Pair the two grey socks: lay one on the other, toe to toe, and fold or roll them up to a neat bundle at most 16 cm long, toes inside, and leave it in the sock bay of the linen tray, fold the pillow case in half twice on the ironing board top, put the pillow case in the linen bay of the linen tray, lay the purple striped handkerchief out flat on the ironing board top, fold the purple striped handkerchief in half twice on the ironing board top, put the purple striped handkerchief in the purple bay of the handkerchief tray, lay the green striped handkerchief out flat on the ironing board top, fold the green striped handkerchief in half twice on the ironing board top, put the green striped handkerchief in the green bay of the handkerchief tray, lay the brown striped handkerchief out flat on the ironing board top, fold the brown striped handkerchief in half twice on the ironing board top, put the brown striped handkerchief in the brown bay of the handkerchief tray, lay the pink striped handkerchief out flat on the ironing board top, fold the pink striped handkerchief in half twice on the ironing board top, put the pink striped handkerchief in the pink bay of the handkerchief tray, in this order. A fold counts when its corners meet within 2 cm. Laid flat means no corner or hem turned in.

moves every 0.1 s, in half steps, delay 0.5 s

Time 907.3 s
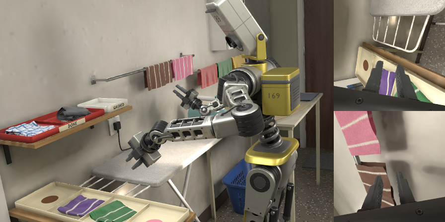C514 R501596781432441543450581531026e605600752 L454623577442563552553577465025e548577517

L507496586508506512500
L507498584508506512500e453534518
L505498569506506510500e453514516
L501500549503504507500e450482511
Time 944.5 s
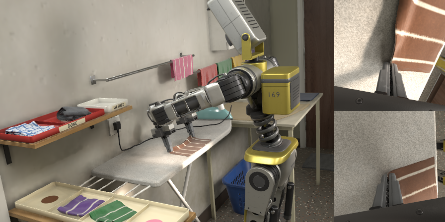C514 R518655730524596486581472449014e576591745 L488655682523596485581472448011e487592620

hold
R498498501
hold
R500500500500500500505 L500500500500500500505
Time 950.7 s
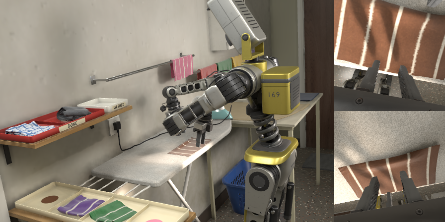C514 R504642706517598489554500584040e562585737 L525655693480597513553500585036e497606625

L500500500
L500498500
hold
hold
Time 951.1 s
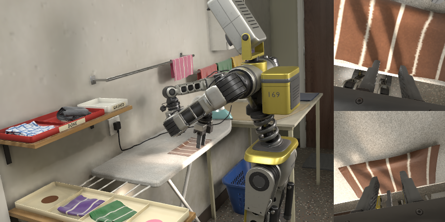C514 R504642706517598489554500584040e562585737 L525657693480597513553500585036e498607625

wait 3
L500498500
L500500500
L500504500
L500506500500500500495
L498506501
hold
hold
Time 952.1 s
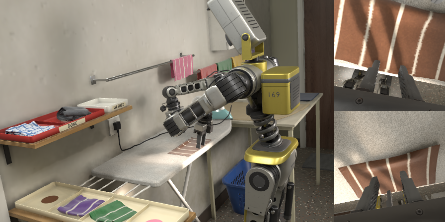C514 R504642706517598489554500584040e562585737 L525656693480597513553500585036e498606625

hold
hold
hold
hold
L500504500
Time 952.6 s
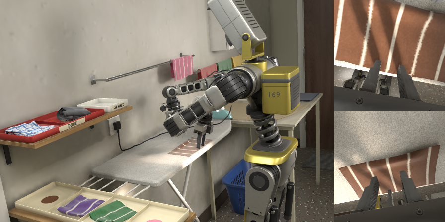C514 R504642706517598489554500584040e562585737 L525657693480597513553500585031e498607625

hold
hold
L498506501
hold
L500504500
hold
L500506500
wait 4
L500504500
hold
hold
L498506501
hold
hold
L500504500
hold
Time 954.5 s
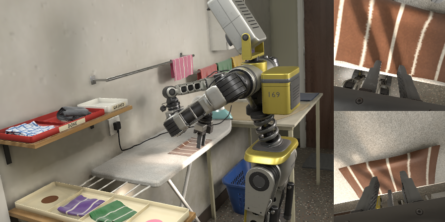C514 R504642706517598489554500584040e562585737 L525657693480597513553500585031e498607625

hold
L498506501
hold
hold
L500504500
hold
hold
L498506501
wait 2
L500504500
hold
L500506500
hold
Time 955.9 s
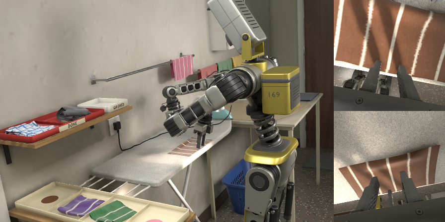C514 R504642706517598489554500584040e562585737 L525657693480597513553500585031e498607625

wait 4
L500504500
hold
hold
L498506501
L498506501500500500493
hold
L500504500
hold
L500506500500500500496
hold
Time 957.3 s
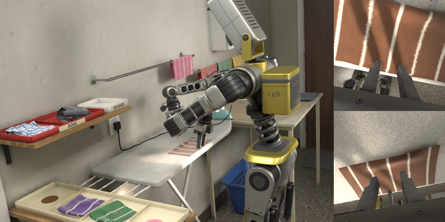C514 R504642706517598489554500584040e562585737 L525657693480597513553500585029e498607625

L500506500500500500493
hold
L500504500500500500496
hold
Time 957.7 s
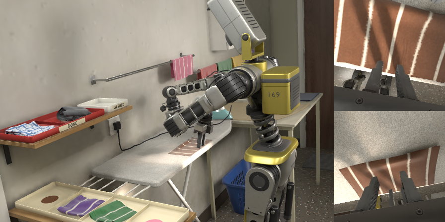C514 R504642706517598489554500584040e562585737 L525657693479597513553500585021e498607625

L500506500499500498497
hold
hold
L500506500500500500497
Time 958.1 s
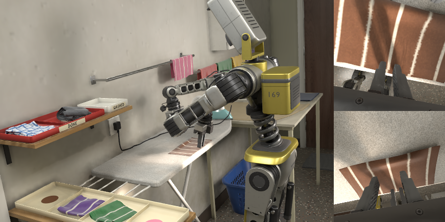C514 R504642706517598489554500584040e562585737 L525657693479597513553500585011e498607625

hold
L499504498500500500508
hold
hold
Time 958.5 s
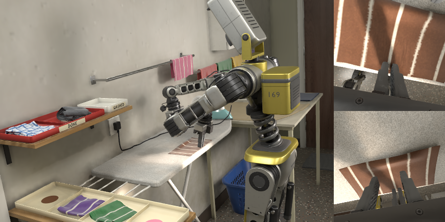C514 R504642706517598489554500584040e562585737 L525657694480597513553500585006e498607625

L500506500498500501497
hold
L499506498500500500508
hold
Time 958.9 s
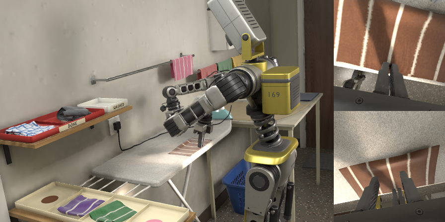C514 R504642706517598489554500584040e562585737 L525657693480597513553500585006e498607625

L500506500500500500495
hold
hold
hold
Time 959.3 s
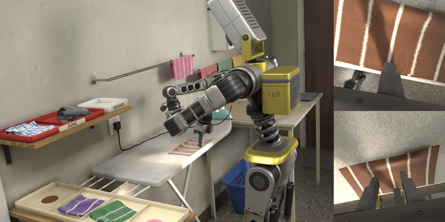C514 R504642706517598489554500584040e562585737 L525657693479597513554500584005e498607625

hold
L499504498
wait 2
L500496500499498498500
L498488501499498498520
L499486503
L503490501498500501528
L502494499
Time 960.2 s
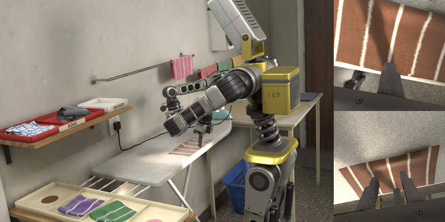C514 R504642706517598489554500584040e562585737 L525657694479597513554500584000e498607625

L501498497500500500500
L499502498
L499506498
L500504500
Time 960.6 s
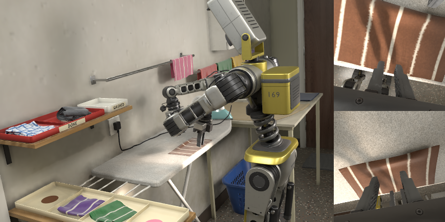C514 R504642706517598489554500584040e562585737 L525655694480597513553500585034e498606626

hold
hold
hold
L500502500
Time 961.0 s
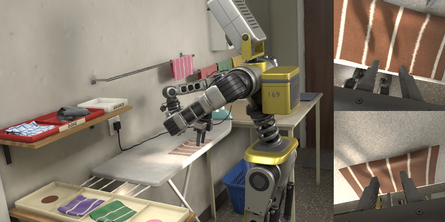C514 R504642706517598489554500584040e562585737 L525654693480597512553500585038e498606626

L501504497500502500500
L501506497
L499508498
L499508498
L500508500
L500508500503500501500
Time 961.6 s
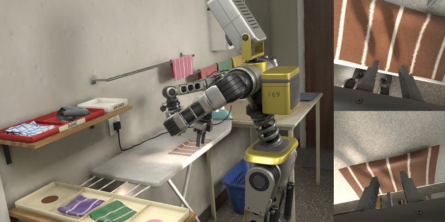C514 R504642706517598489554500584040e562585737 L525655693480597512553500585038e498606625

L500510500
L500498500499500498500
L500498500497500499500
hold
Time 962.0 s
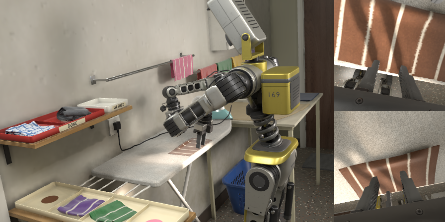C514 R504642706517598489554500584040e562585737 L525657693480597512554500584038e498607625

hold
hold
hold
L500498500
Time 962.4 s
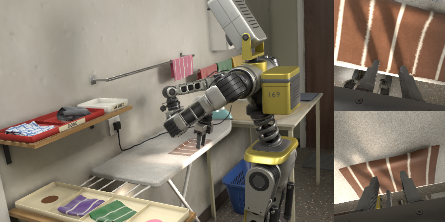C514 R504642706517598489554500584040e562585737 L525656693480597513554500584038e498607625

L500500500
L498504501
L498508501
L498508501
hold
L498508501500500500494
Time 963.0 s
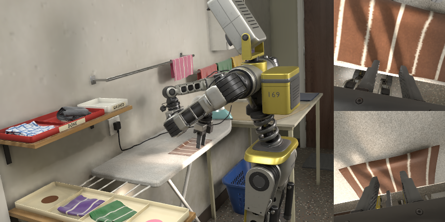C514 R504642706517598489554500584040e562585737 L525656693480597513554500584038e498607625

hold
L498508501500500500493
hold
L499508498500500500495
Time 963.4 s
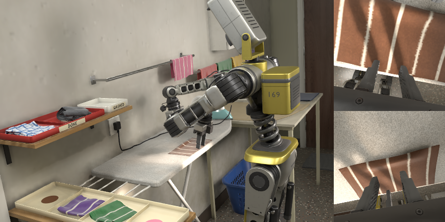C514 R504642706517598489554500584040e562585737 L525657693480597513554500584038e498607625

hold
L500506500
hold
L500508500500500500494
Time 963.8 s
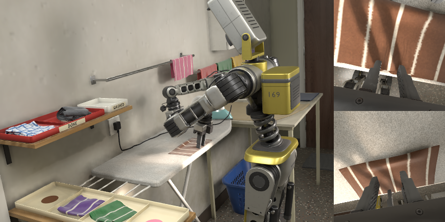C514 R504642706517598489554500584040e562585737 L525657693480597513554500584031e498607625

hold
hold
hold
L499508498500500500494
hold
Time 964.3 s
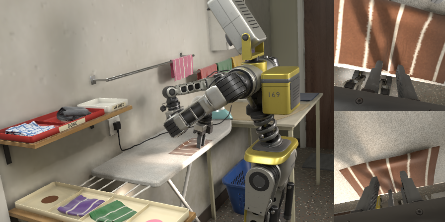C514 R504642706517598489554500584040e562585737 L525657693479597513554500584021e498607625

hold
hold
L500506500499500498495
L500508500
hold
